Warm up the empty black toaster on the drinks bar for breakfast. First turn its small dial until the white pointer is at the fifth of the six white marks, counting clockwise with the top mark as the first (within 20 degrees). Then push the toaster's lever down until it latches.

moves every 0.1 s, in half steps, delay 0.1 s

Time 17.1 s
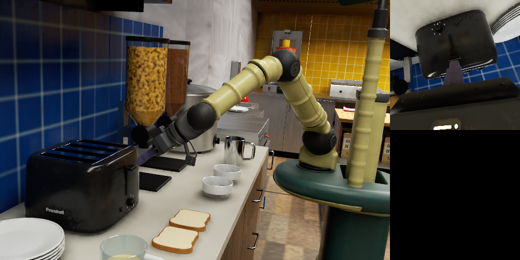C511 R464578515426565521471497404000e567505540

R481500505
R482502506
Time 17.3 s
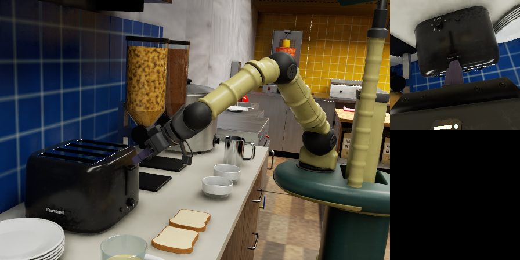C511 R462578515427564523470500405000e565507540

R490502503
hold
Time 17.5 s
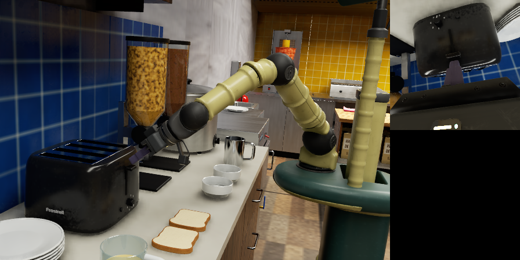C511 R460578516426564523470500405000e563508540

hold
hold
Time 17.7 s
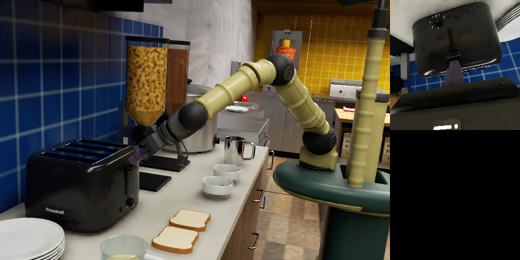C511 R459578516426564522470499405000e563508540

R500502500
R498506499
R498510499
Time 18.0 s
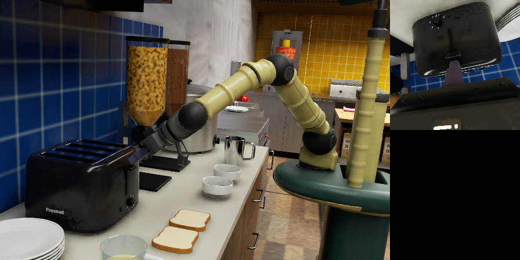C511 R459579516426564522470499404000e563508540

R500514500
R502516501
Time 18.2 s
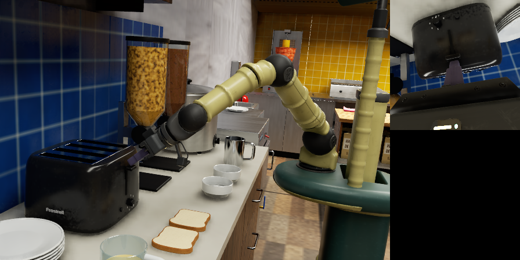C511 R459580516426564522470499404000e563509540

R502520501
R499522502
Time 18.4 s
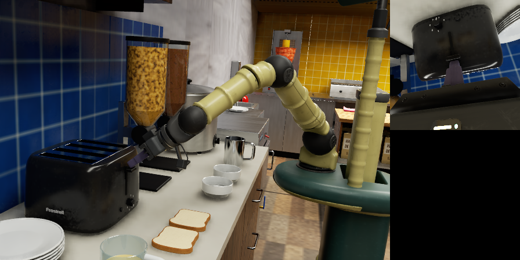C511 R459581516426564522470499405000e563510539

R499522502
R500522500
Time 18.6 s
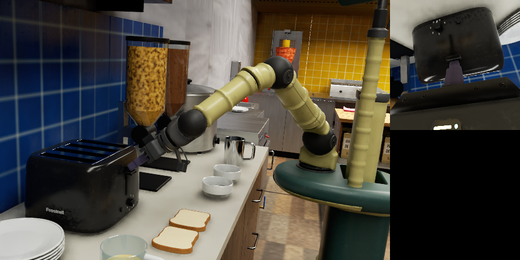C511 R459584516426564522470499405000e562511538

R501524498
R501524498
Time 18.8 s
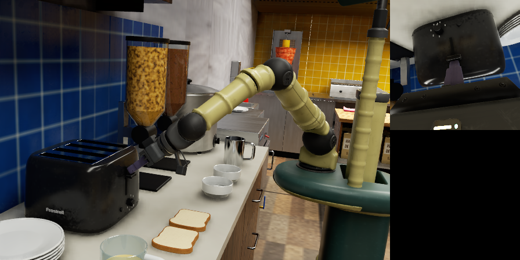C511 R459586516426564522470499404000e562512537

R500522500
R500522500
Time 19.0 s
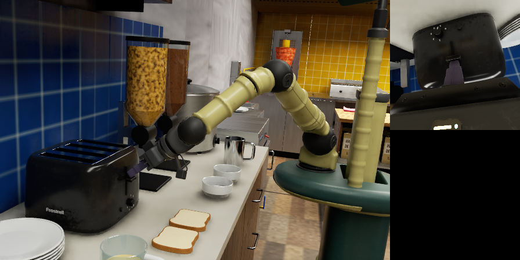C511 R459589516426564522470499404000e562513536

R500522500
R500520500
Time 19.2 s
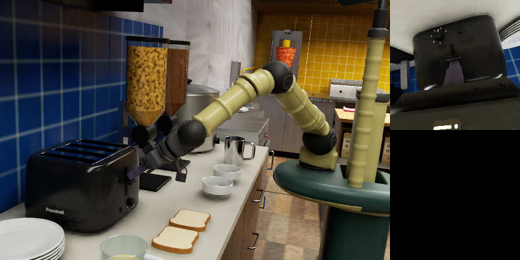C511 R459591516426564522470499405000e562514535

R500516500
R500512500
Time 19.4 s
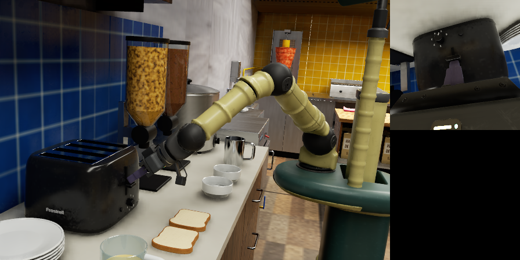C511 R459593516426564523470499405000e561515535

R500510500
R500506500
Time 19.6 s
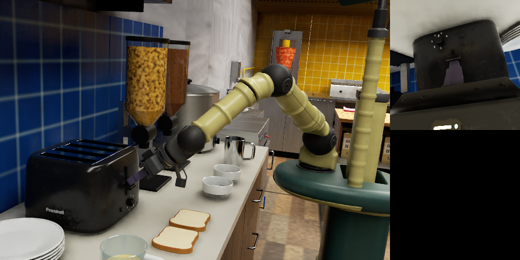C511 R459594516426564522470499404000e561516534

hold
hold
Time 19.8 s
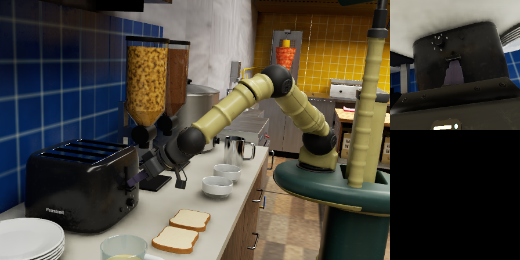C511 R459595516426564522470499404000e561516534

hold
hold
R510494497
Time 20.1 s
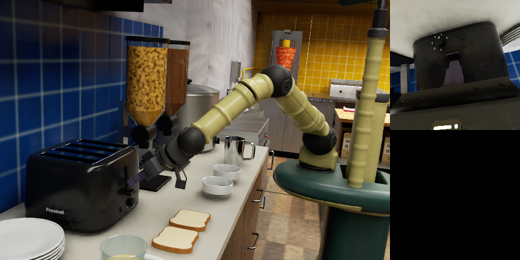C511 R459595516426564522470499404000e561516534

R521486496500500500528
R531480494
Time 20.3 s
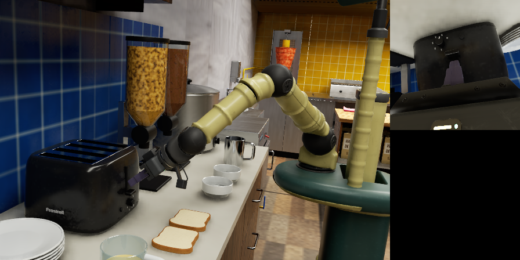C511 R460595515426564522470499404001e562516534

R537476491500500500540
R543474488500500500535
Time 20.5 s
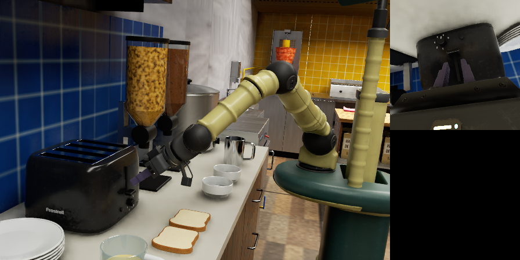C511 R464592514426564522471499404038e564513534

R547470486500500500540
R550470486500500500534e531468506
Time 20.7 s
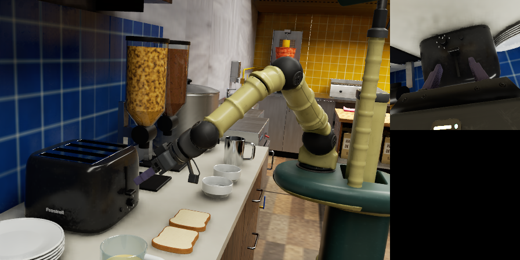C511 R469589513426564522471499404073e568510533

R549472483501500498526
R544472486
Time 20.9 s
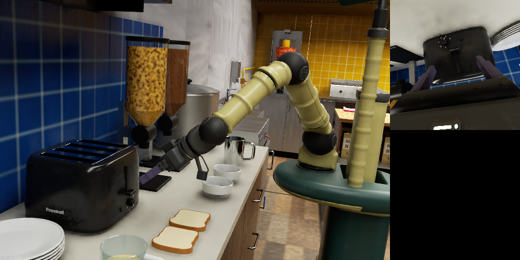C511 R474586511426564522471499404107e572506534

R541474487500500500500
R533478490
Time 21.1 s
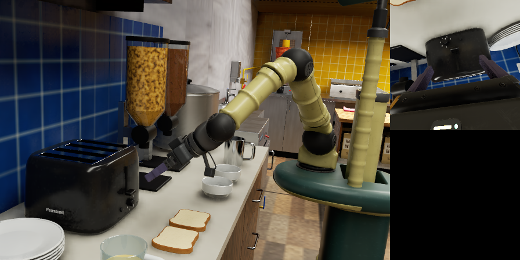C511 R479583510426564522471500404110e575503535

R523484493
R512492497
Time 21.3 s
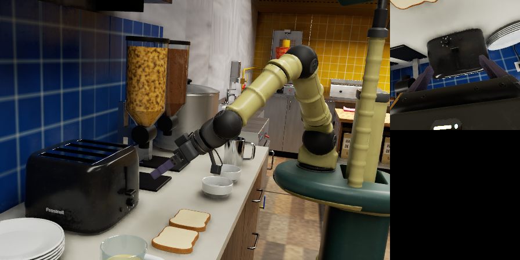C511 R482581509426564522471499404110e578501535

hold
hold
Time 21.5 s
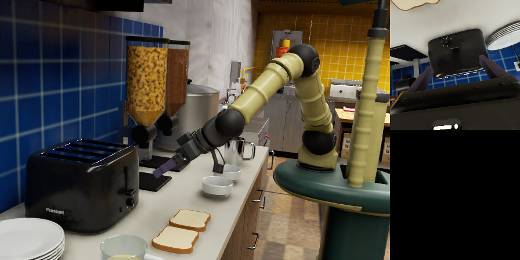C511 R483580508426564522471500404110e579500535

hold
hold
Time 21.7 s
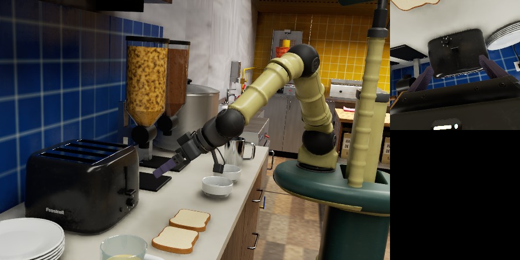C511 R483580508426564522471500404110e579500535

hold
hold
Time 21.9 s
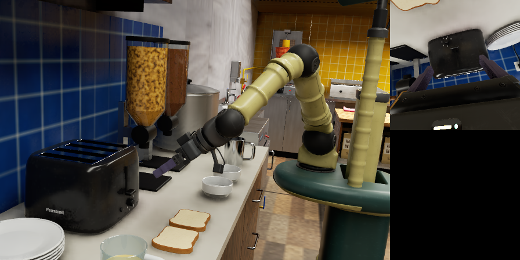C511 R483580508426564522471500404110e579500535

hold
hold
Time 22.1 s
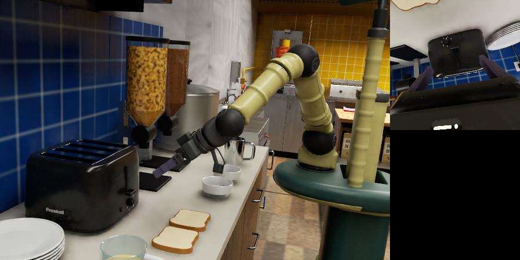C511 R483580508426564522471500404110e579500535

hold
